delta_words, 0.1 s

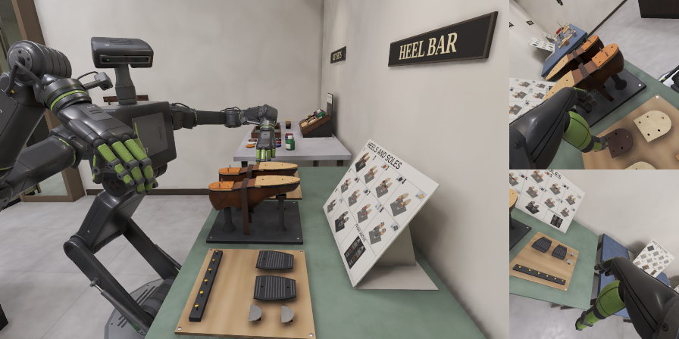R -241 163 451, 0 100 0, 95 0 -32, 96, tips 15 -12 123, 21 106 124, 4 106 125, -13 107 122, -28 104 102. L 18 341 1053, -1 100 -2, 15 2 99, 65, tips 15 -7 124, 24 -87 125, 6 -87 125, -10 -40 66, -22 -39 59. Base. Camera 1285, -1 32 95, 100 4 0

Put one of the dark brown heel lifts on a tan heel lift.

R right 0 tipaway 0 L right 14 down 46 away 17 cw 1 close 1i500501500m500500500r500500500l501500500 B500500500
